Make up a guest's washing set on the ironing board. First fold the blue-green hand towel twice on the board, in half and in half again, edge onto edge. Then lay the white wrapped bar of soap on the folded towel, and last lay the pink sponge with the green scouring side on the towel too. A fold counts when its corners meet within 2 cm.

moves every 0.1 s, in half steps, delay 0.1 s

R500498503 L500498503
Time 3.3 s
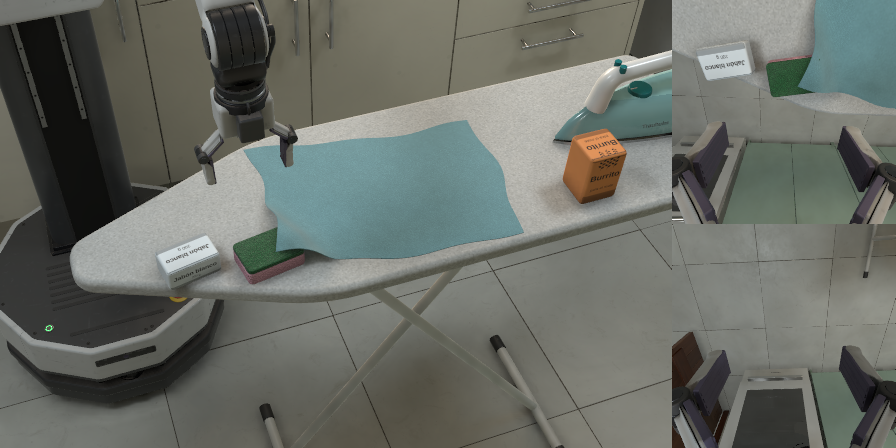C548 R355733426500600500594500534096e331637490 L471713469500600500594500534096e446628538

L507504512
L519512531500498500497
L539522553500496500500
L555530574500494500500
L563536583500492500500
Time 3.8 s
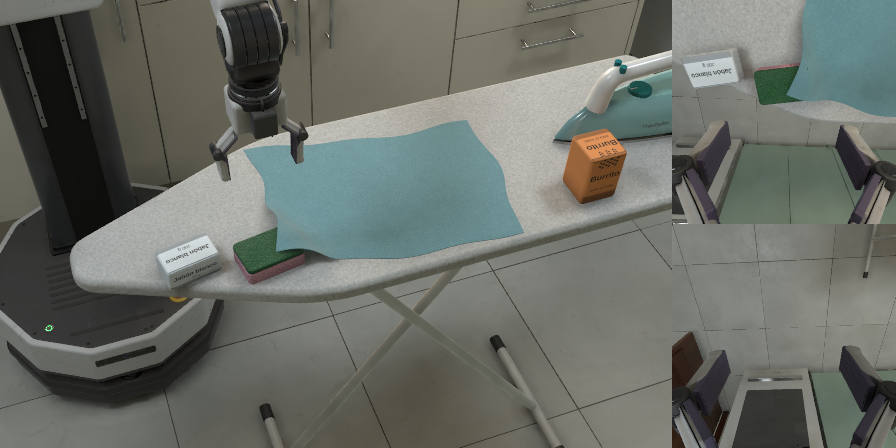C548 R355733426500600500594500534096e331637490 L477716475500600500593500536093e449626541

L566540588500492500495
L565540586500492500500
L566540588502494499500
L566540588500492497500
L566538588500492497496
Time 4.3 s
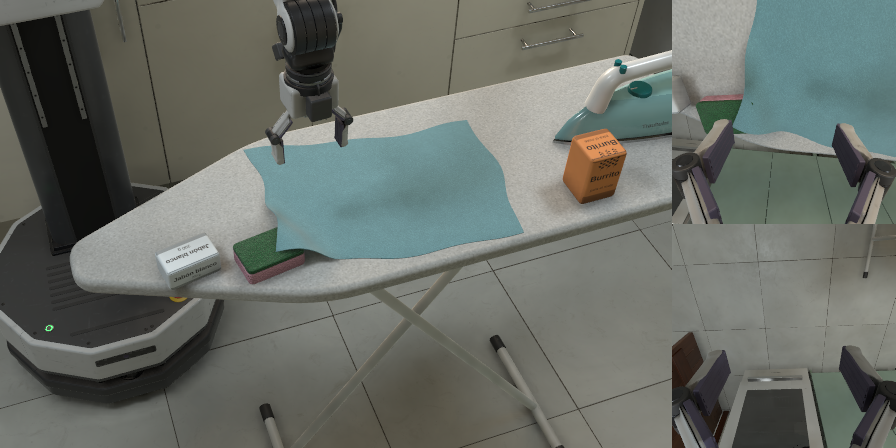C548 R355733426500600500594500534096e331637490 L493727496499600500591501542088e466623553

L565538589502492499500
L566538588502494499500
L565542586502492499497
L564544585502492499496
L559550578503492498500
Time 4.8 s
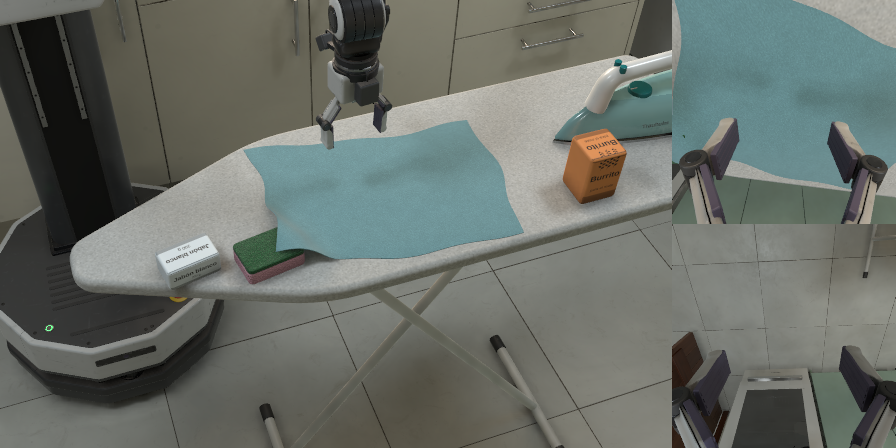C548 R355733426500600500594500534096e331637490 L509737517499600499588501547080e486628570

L551552565
L539558553502496496500
R496500501 L531560542
L523558533
L516548523
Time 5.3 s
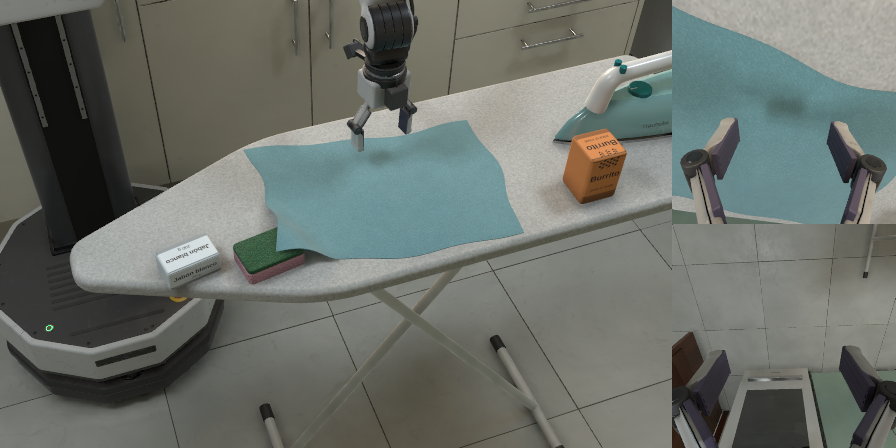C548 R355733426500600500594500534096e331637490 L520751530500600500586501550080e498638581

L507532515
L502514509
hold
L497496502500500500500
hold
hold
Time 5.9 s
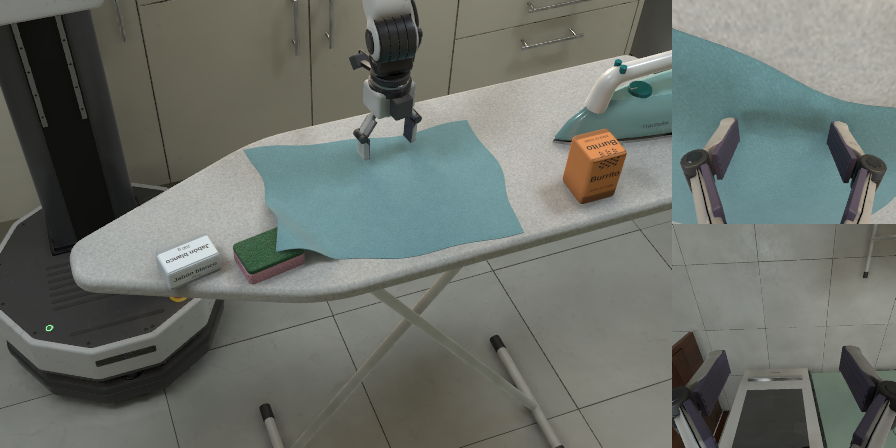C548 R355733426500600500594500534096e331637490 L522757533500600500586500550080e500643581

hold
hold
L495496504
L495494504
L495494504
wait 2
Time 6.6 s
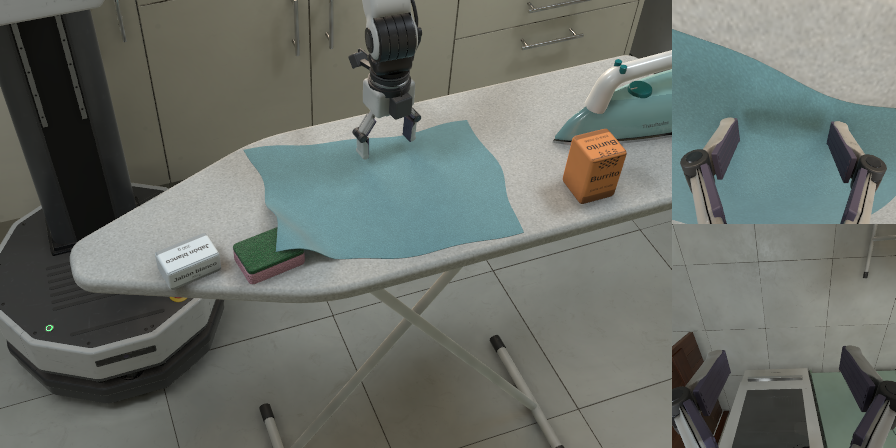C548 R355733426500600500594500534096e331637490 L522757533500600500586500550080e500643581

hold
L497500502
L497504502
L497508502
L497510502
L497510502
L497510502
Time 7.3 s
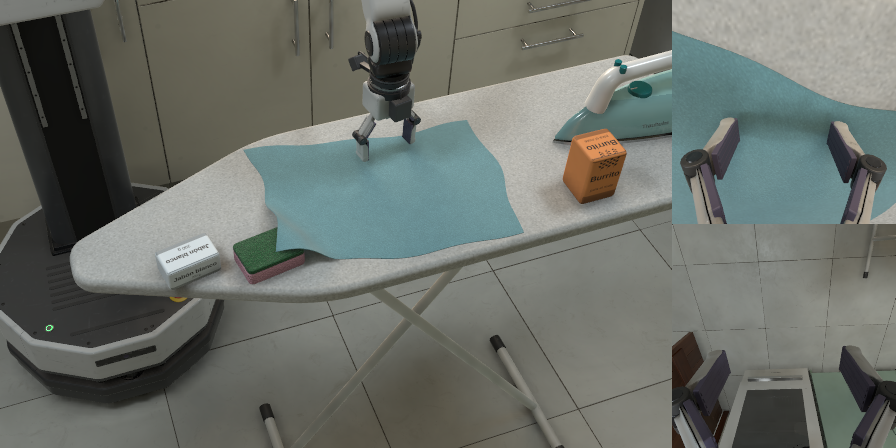C548 R355733426500600500594500534096e331637490 L522759533500600500586500550080e500644580

L498510501
L497508502
L497508502
L497498502
hold
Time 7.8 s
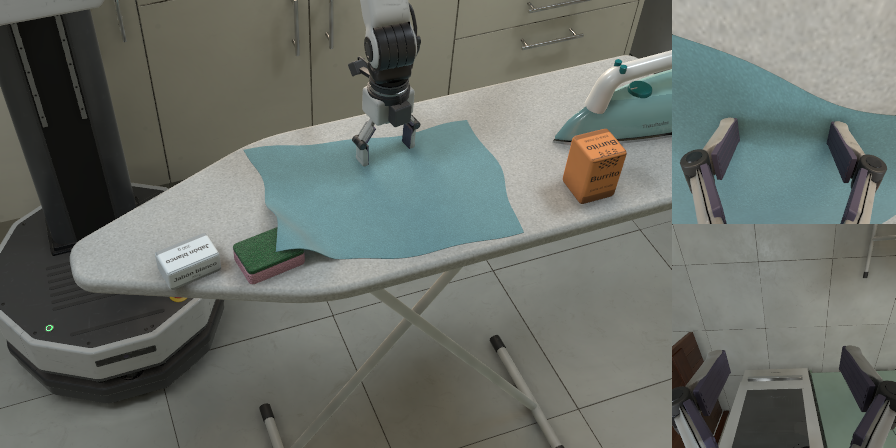C548 R355733426500600500594500534096e331637490 L522761533500600500586500550081e500645579

hold
L497498502
hold
hold
L498498504
L500498516
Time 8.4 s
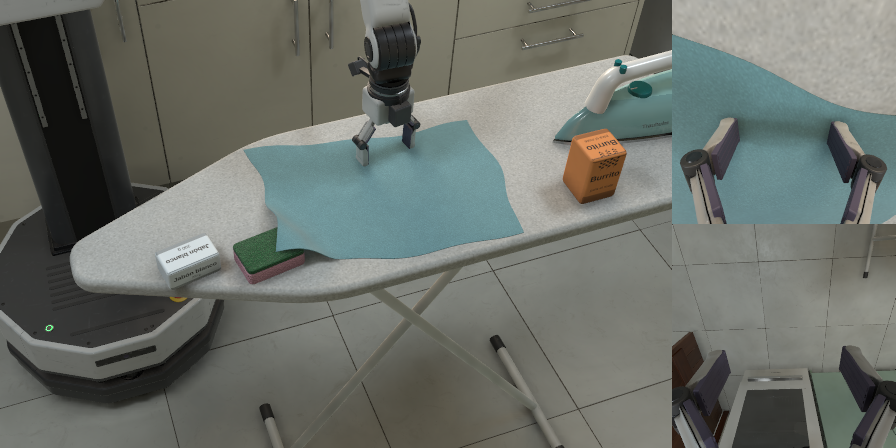C548 R355733426500600500594500534096e331637490 L522761533500600500586500550080e500645579

L502498529
L504500538
L506500541500498500500
L506498541
L506498541
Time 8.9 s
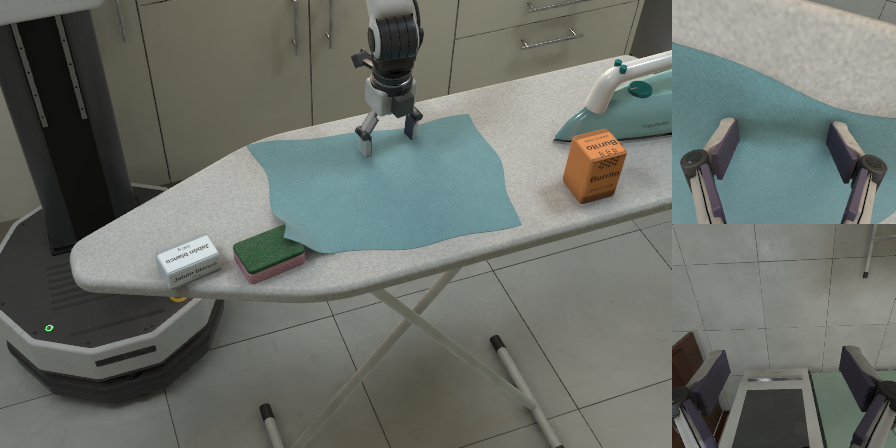C548 R355733426500600500594500534096e331637490 L523761540500600500586500551080e503646587

L506500541500498500500
L506500541
L505500542
L505498542
L505498539503498500500
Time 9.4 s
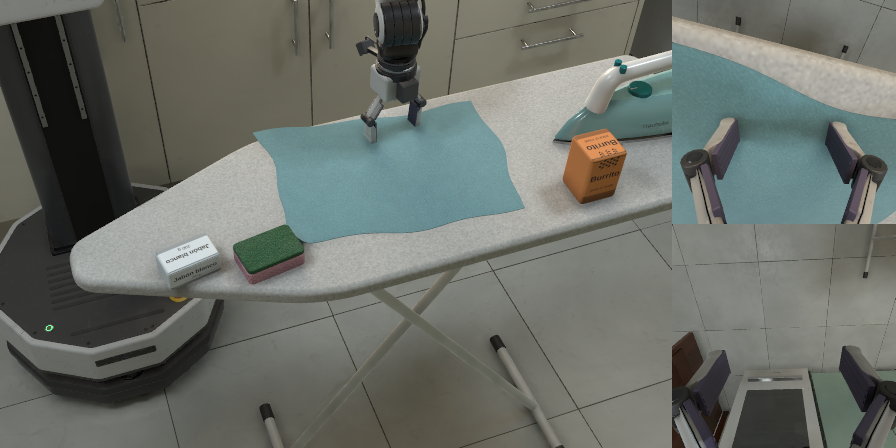C548 R355733426500600500594500534096e331637490 L525761549500600499586500552080e508649601

L503500533
L502500522
hold
hold
hold
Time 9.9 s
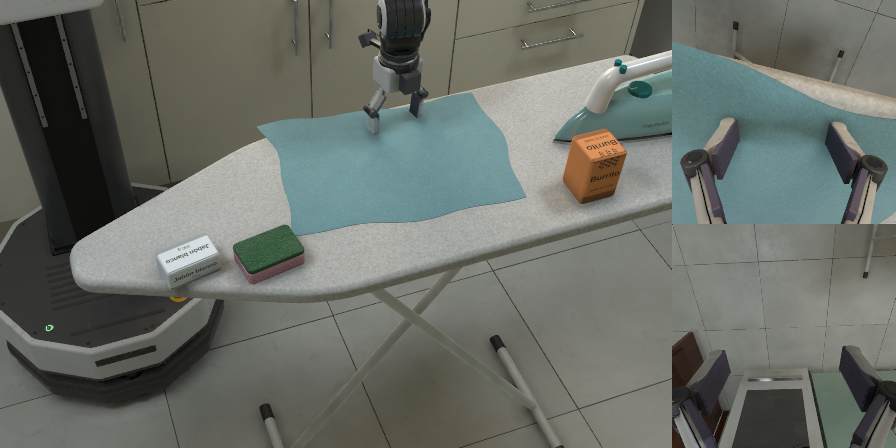C548 R355733426500600500594500534096e331637490 L526761554500600500585500552080e509653610

hold
hold
hold
L506500508
L513500510
L518500514499502498500
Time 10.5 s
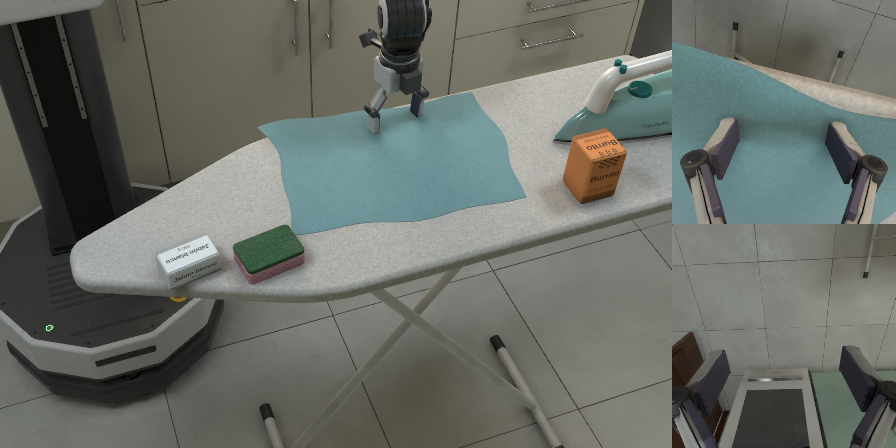C548 R355733426500600500594500534096e331637490 L527761554500600500585500552080e509653610

L518500514
L514500512
L511496507502502499500
L505478503
L507458505502498499493
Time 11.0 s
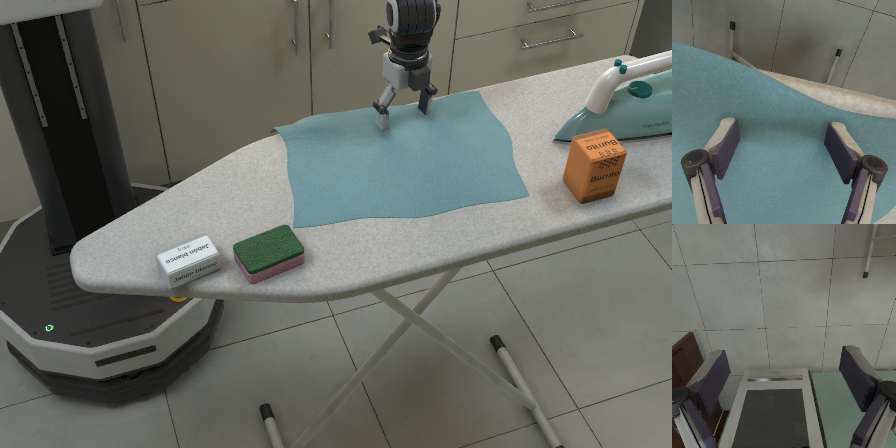C548 R355733426500600500594500534096e331637490 L531761556500600500586500551080e510655613

L526452517500488500496
L550460532498476501491
L572474543498468501500
L585484547498464501489
L589490549498462501500
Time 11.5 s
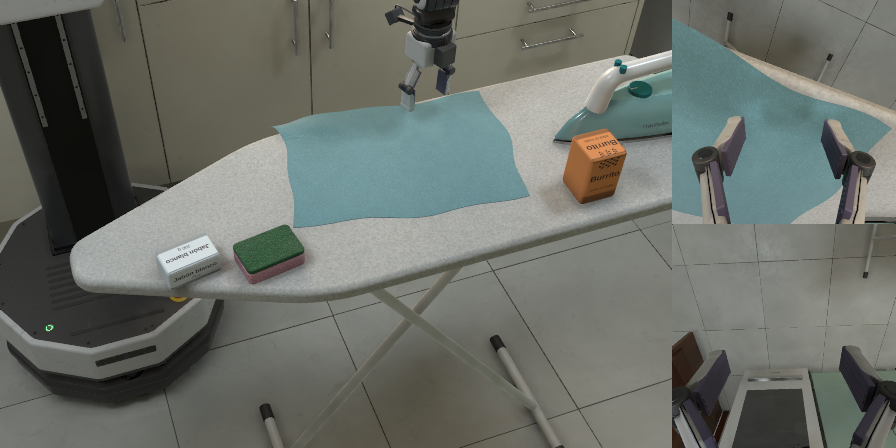C548 R355733427500600500594500534096e331637490 L542752562499600499577502564068e510660624

L587492549498462501496
L580494547500464500500
L570496541499468498500
L551510529500478497500
L525520516500488497500
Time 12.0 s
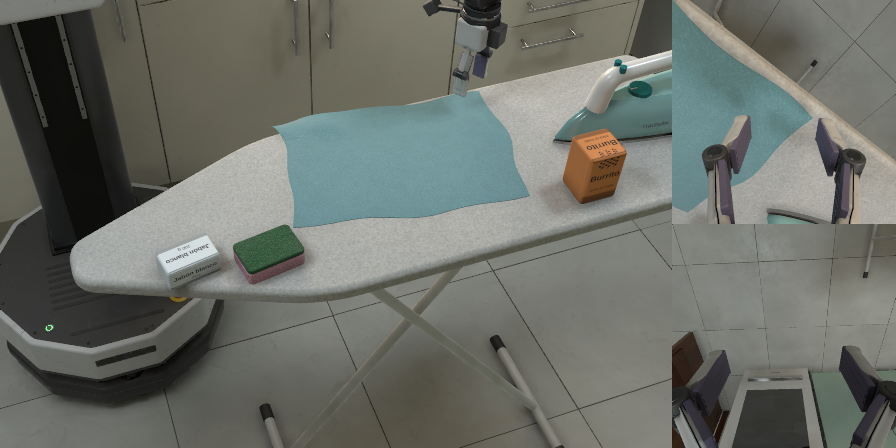C548 R355733426500600500594500534096e331637490 L562752572498600497555504583061e511662623

L508518507
hold
hold
hold
hold
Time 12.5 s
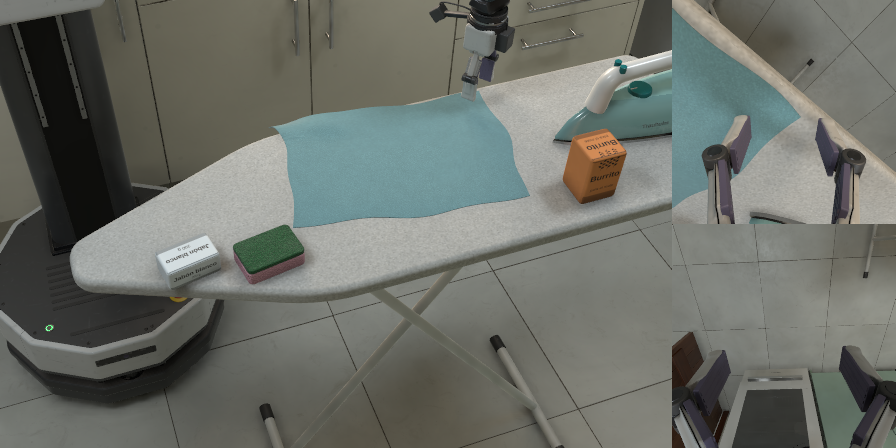C548 R355733426500600500594500534096e331637490 L564755573498600497552503585061e511663619

hold
hold
L494496502
hold
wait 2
L494496502498502501500
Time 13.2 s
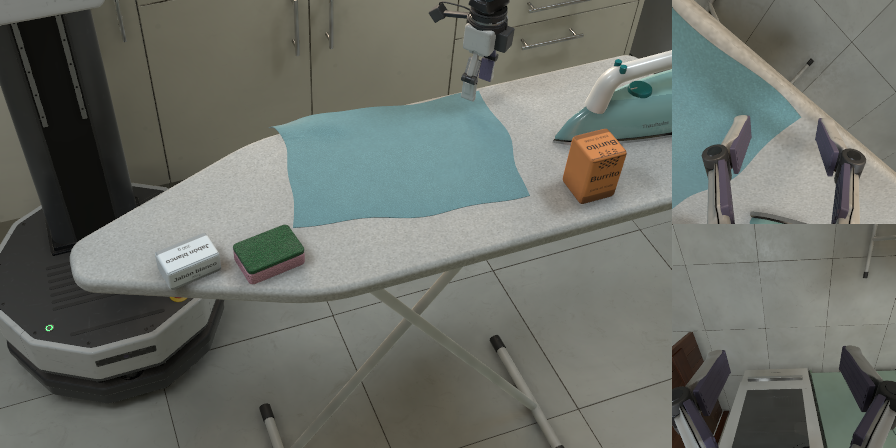C548 R355733426500600500594500534096e331637490 L564755573499600497552503585061e511663619

L492500499498504501500
L491502495498504501500
L491504495498504501500
L493506498
L494508502
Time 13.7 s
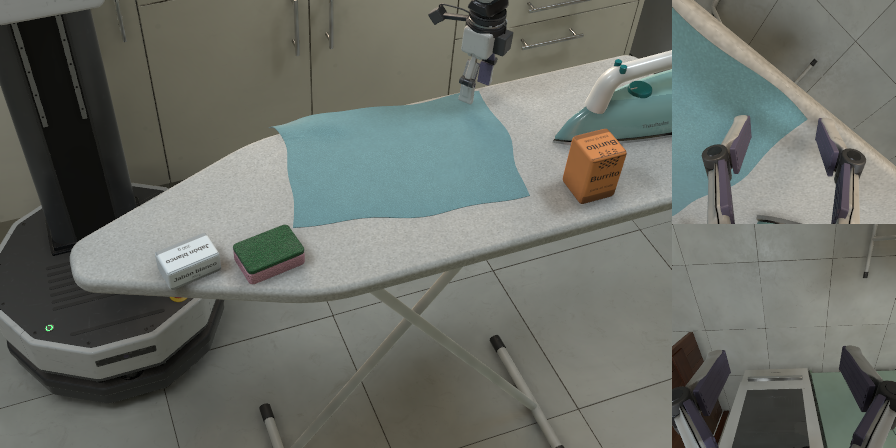C548 R355733426500600500594500534096e331637490 L563757572497600496555505584061e511662618

L495506504
L495506504
L495506504
L496506501
L497506502
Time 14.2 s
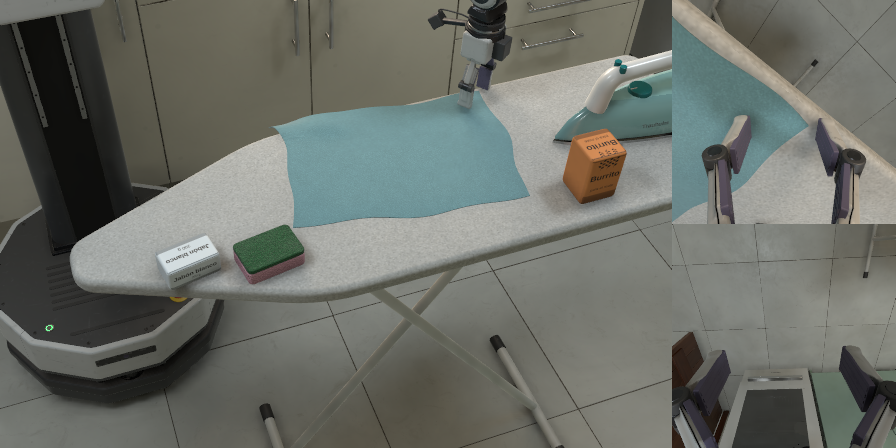C548 R355733426500600500594500534096e331637490 L563759572497600496555505584061e512663616

L497506502
L497496502
hold
hold
L494496502
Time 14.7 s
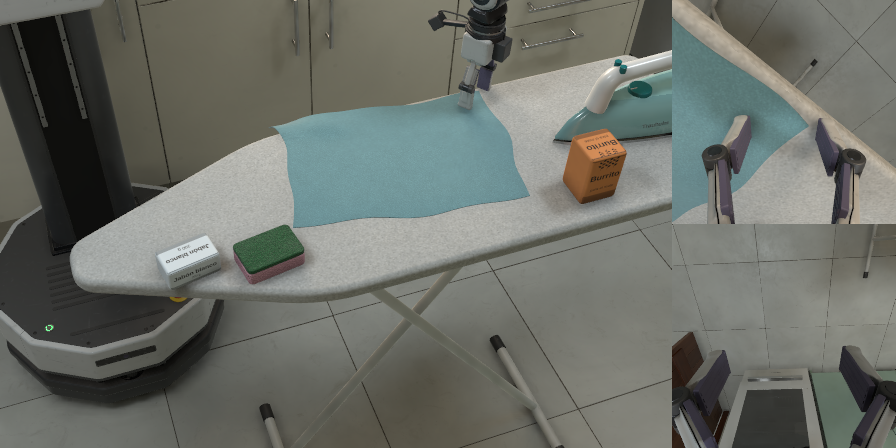C548 R355733426500600500594500534096e331638490 L564759572497600496555504584061e512663615

hold
hold
L493498501
L490500497502500499489
L488500494
L488498494500500500480
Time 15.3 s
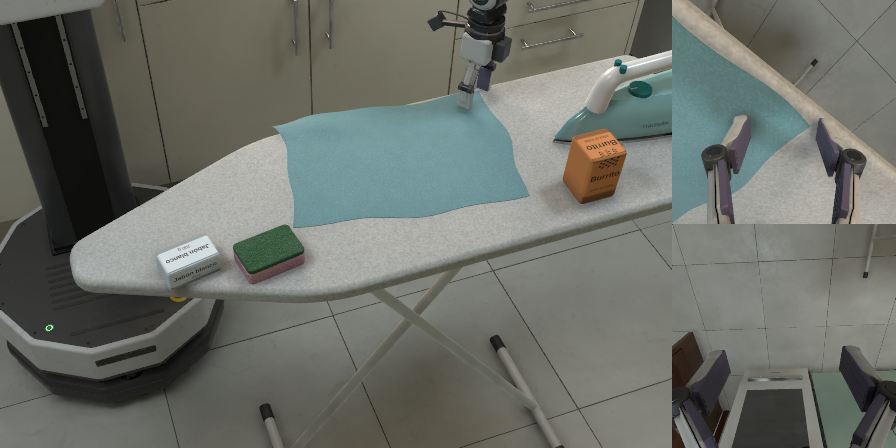C548 R355733427500600500594500534096e331637490 L563759571498600497555504584061e512663615

L489500493
L489502493498500501490
L489502493
L489502493498500501490
L489502493498500501490
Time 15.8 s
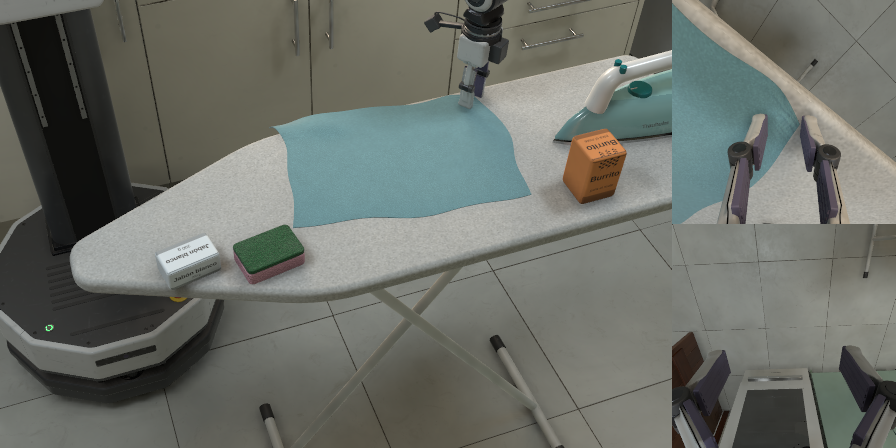C548 R355733426500600500594500534096e331638490 L562759570498600497555503584032e511662614

L491504495498500501490
L491504495498500501490
L492504496500500500494
L491502495500500500494
L491502495500500500494
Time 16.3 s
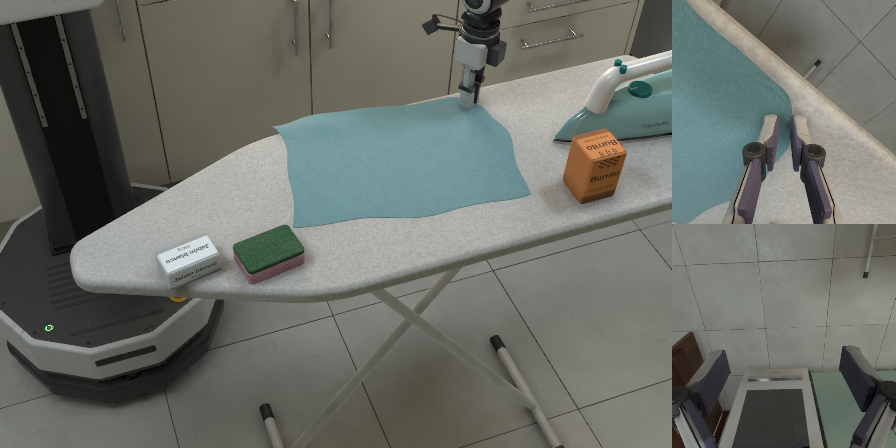C548 R355733426500600500594500534096e331637490 L560759567497600496555505584012e511661612

hold
L493500501500500500495
L492492499
L491484495
L487472490
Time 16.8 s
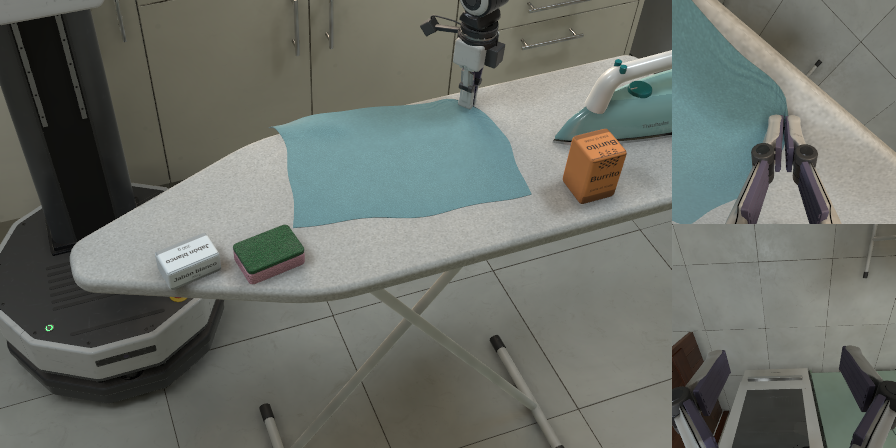C548 R355733426500600500594500534096e331637490 L560759566497600496555505584002e511661612

L485466487
L487474490
hold
hold
hold
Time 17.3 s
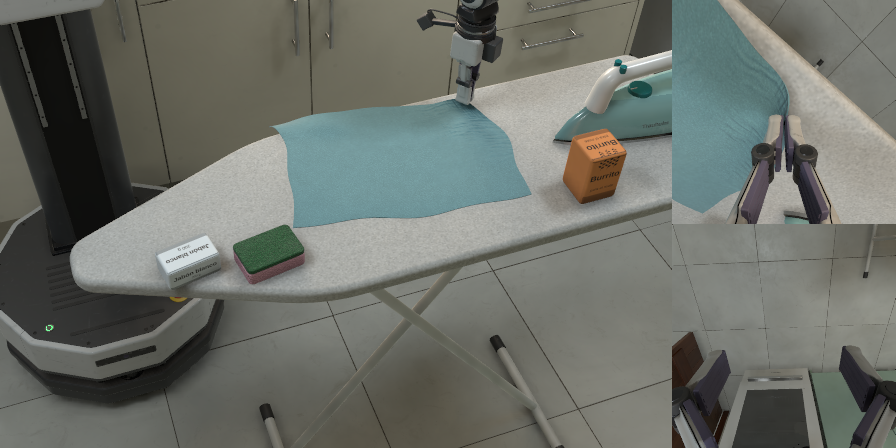C548 R355733426500600500594500534096e331637490 L558754563497600496555505584002e511658613

L495496504
hold
hold
L493488495500506500500
L493478485500516497500
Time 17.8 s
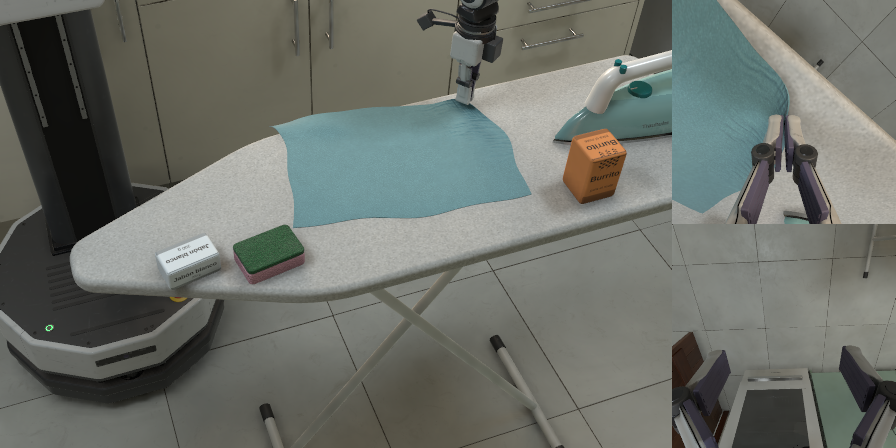C548 R355733426500600500594500534096e331637490 L558754564497600496555505584002e511658614

L492464473500526497500
L490454467503534498500
L487450464503538498500
L484452464503540498500
L478458466502540496500
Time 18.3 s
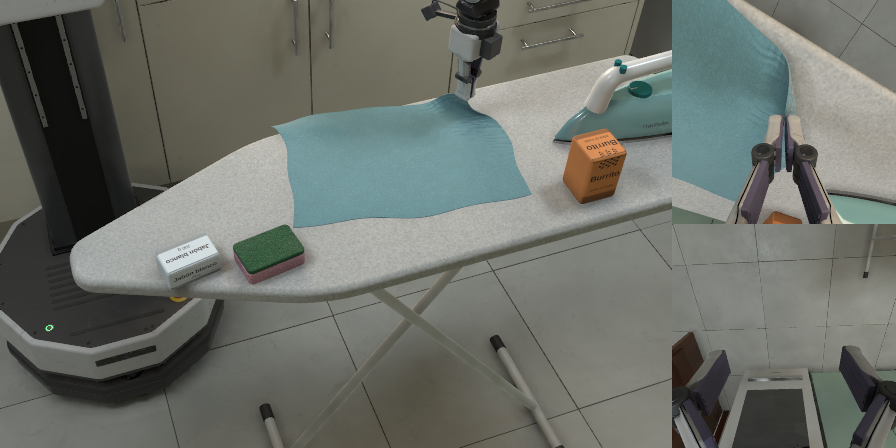C548 R355733426500600500594500534096e331637490 L557746557498600498572502570002e509653608

L473464468502540496500
L468470472500540497500
L462474474500540500500
L457480475500538500500
L453482476500538500500
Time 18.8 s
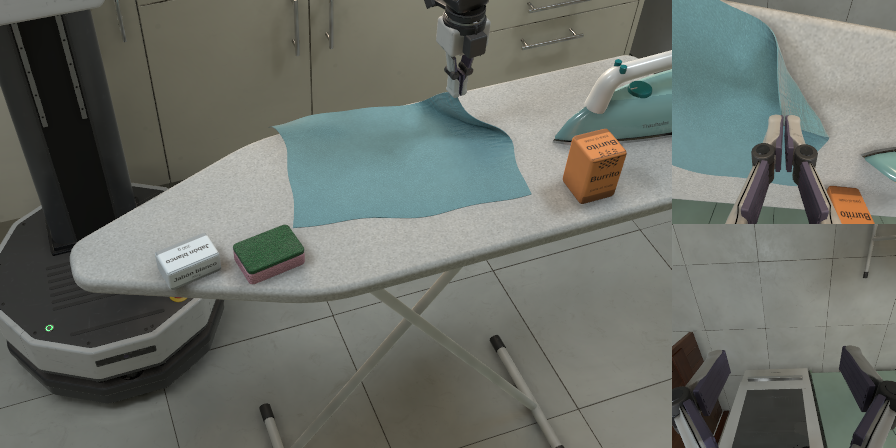C548 R355733426500600500594500534096e331637490 L550738549501600500591500541002e507646604

L450486478500540500500
L447488481500540503500
L445490482500540503500
L444492483498540501500
L443494486500540500500
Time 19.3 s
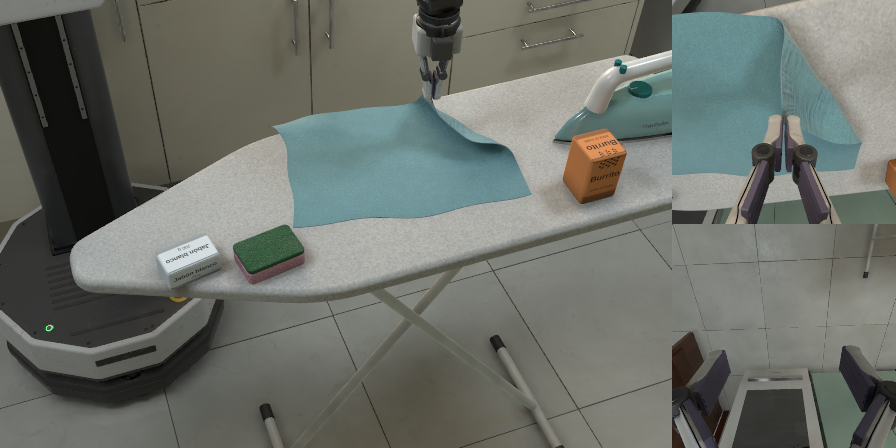C548 R355733426500600500594500534096e331637490 L539735543500600500600500509001e504640602

L443494489500540500500
L441496490500540500500
L438498492498540501500
L441500496498540501500
L439502497498540501500
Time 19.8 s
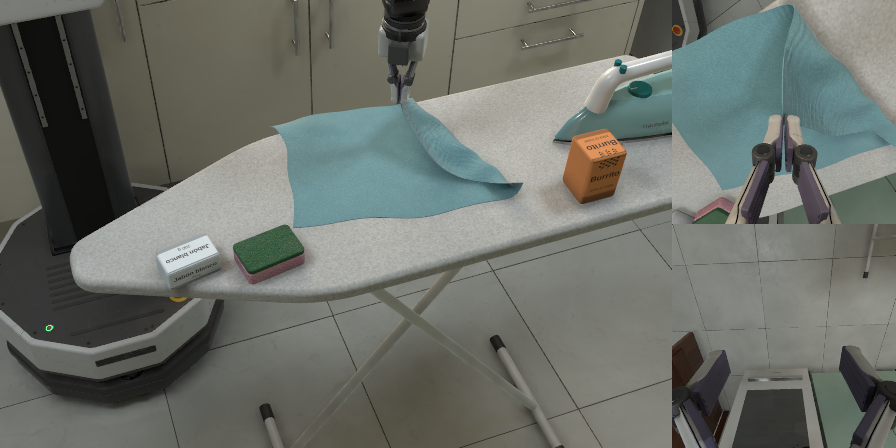C548 R355733426500600500594500534096e331637490 L525735539501600500597499476001e502636601

L433506499501540502500
L424510501501538502500
L415518505500538500500
L425518508498532501500
L455510507
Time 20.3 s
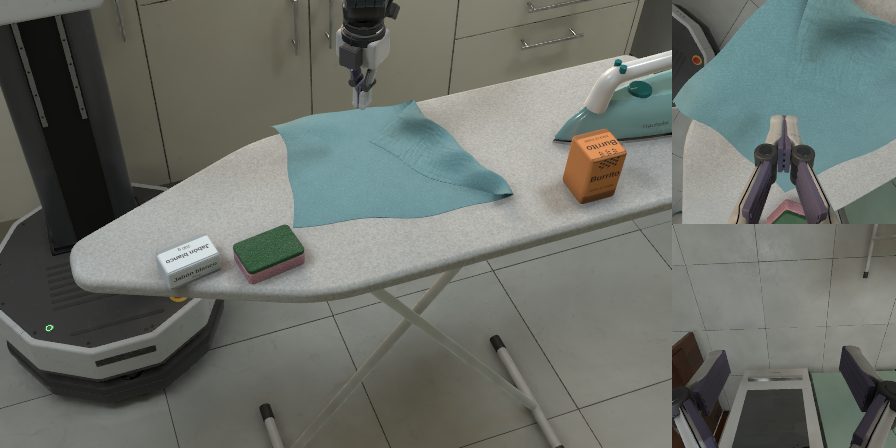C548 R355733426500600500594500534096e331637490 L509737538501600500584500445000e499631598

hold
L498498504
L498498504500500500500
L497498502
hold
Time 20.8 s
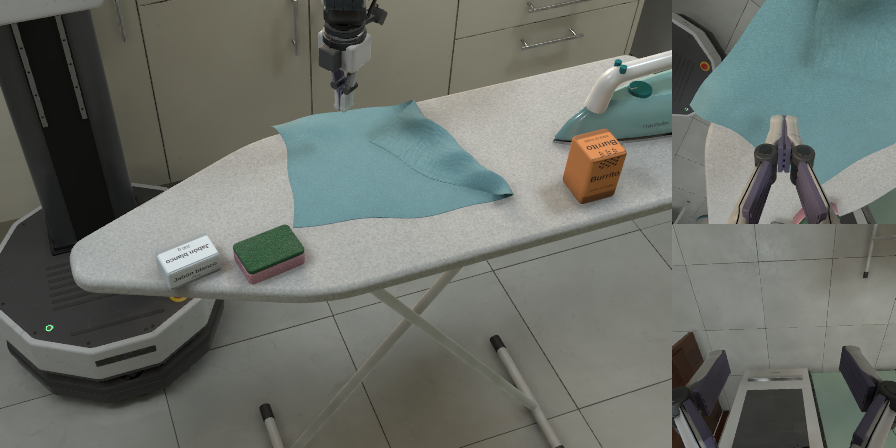C548 R355733426500600500594500534096e331637490 L504739539500600500579500439000e498631597

L497498502500500500514
L514502499500502500500
L537510492500504500538
L568520483500506500500
L593528476500508500535
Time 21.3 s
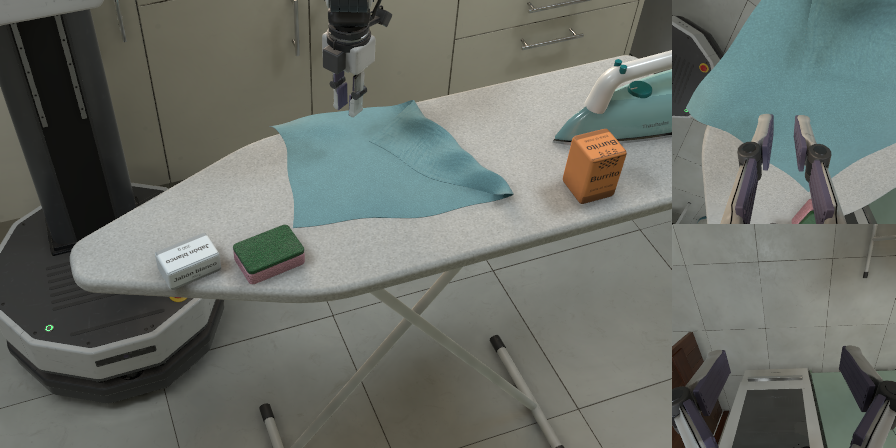C548 R355733426500600500594500534096e331637490 L507740538500600500578500437029e499632596

L607532472499508498500
L611532469499510498531
L600534472500508497500
L584538477500508497500
L555546485
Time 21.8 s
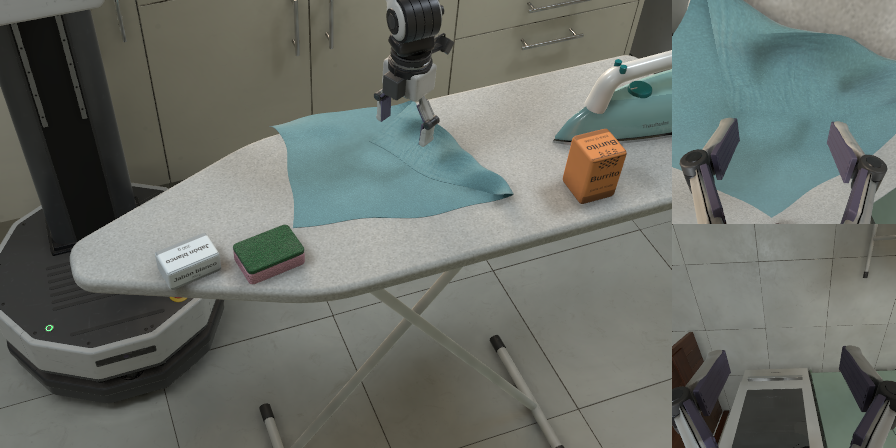C548 R355733426500600500594500534096e331637490 L531748532499600501574501432080e501642583

L525552493
L504546499
L498532501
L497516502
hold
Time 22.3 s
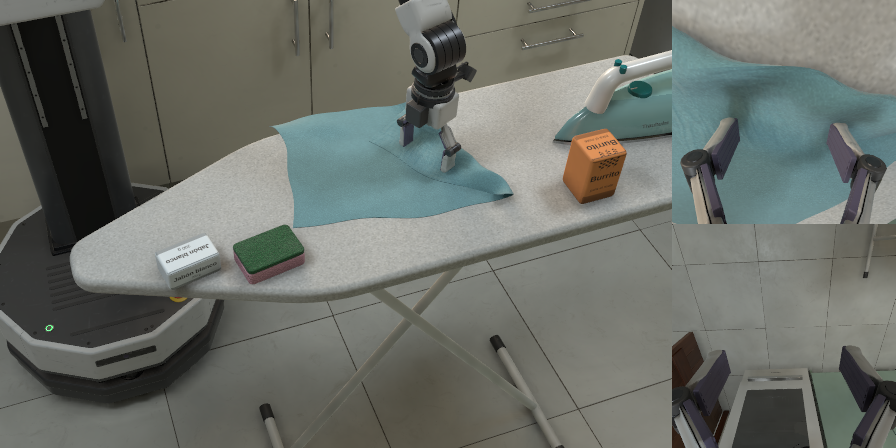C548 R355733426500600500594500534096e331637490 L539759529499600501572501431080e501652575

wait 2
L497498502
hold
L494500502500502500500
L484500500500508500500
L472498497500514500500
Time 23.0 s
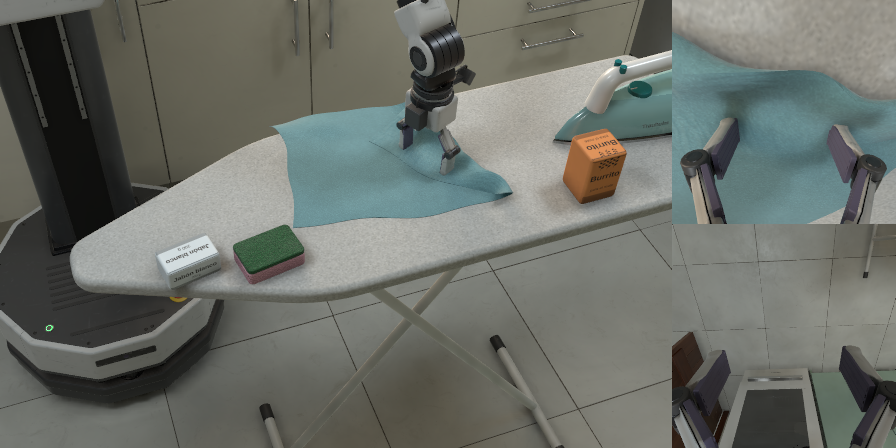C548 R355733426500600500594500534096e331637490 L539761529500600500572500430080e501652574

L455498495500522500500
L443498492500528500500
L431498493500532500500
L431498493500532500500
L444498496498526501500
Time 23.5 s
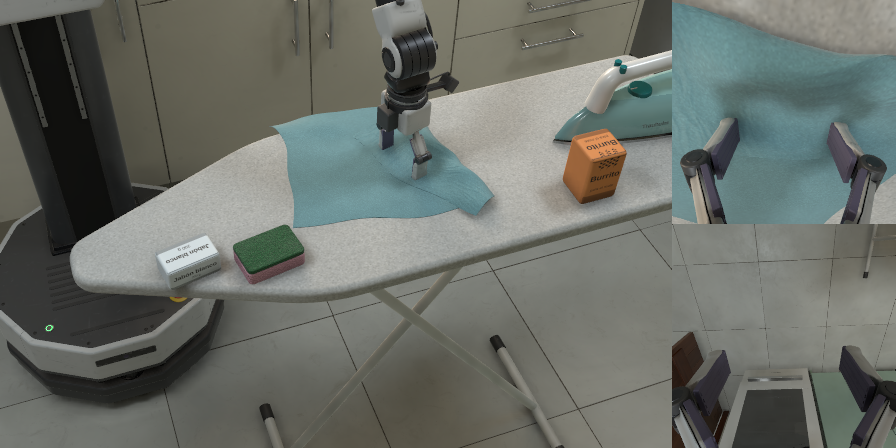C548 R355733426500600500594500534096e331637490 L527760527501600500555500417080e499648573

L462498500498516501500
L480498503
L491498502500502500500
hold
L497498502
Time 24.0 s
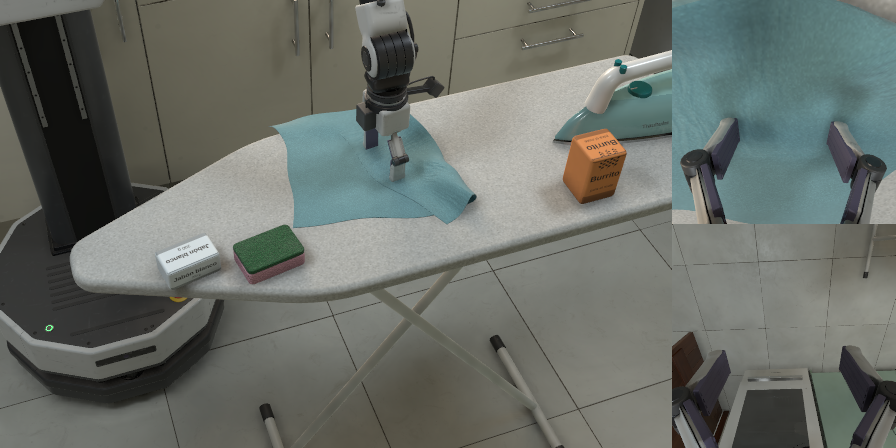C548 R355733426500600500594500534096e331637490 L521760527500600500546500411080e497645572

hold
L487498503500504500500
L471498502500510500500
L448498502500518500500
L430498501500524500500
L418498503500528500500
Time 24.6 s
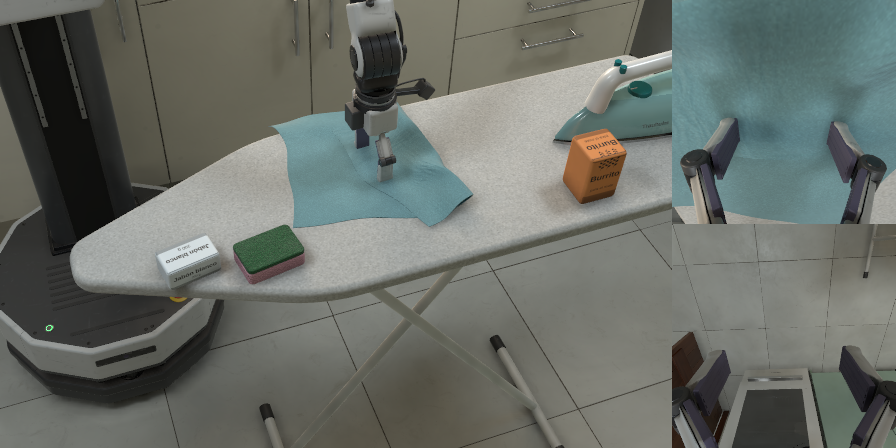C548 R355733426500600500594500534096e331637490 L514761527500600500539500408080e496643572

L412498505500528500500
L412498508500526503500
L413498509500526503500
L416498513498524501500
L419500513500522500500
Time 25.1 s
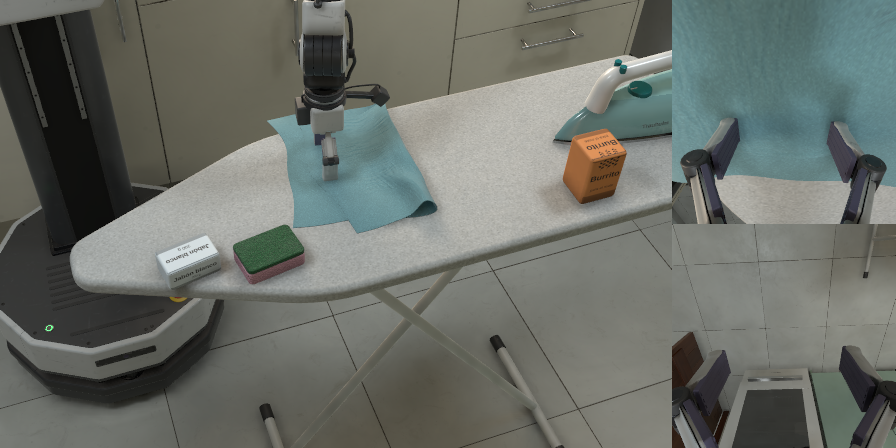C548 R355733426500600500594500534096e331637490 L494760527501600500517500401080e489637566

L426500512501518502500
L434500513500516503500
L447500514500512503500
L459500512498510501500
L473500508
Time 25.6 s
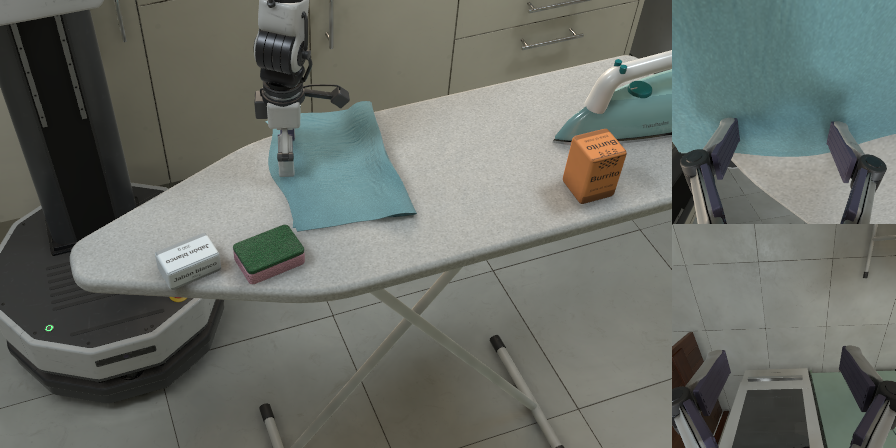C548 R355733426500600500594500534096e331637490 L478760530500600500503500400080e481632559

hold
hold
L498500504
L498500504500500500500
hold
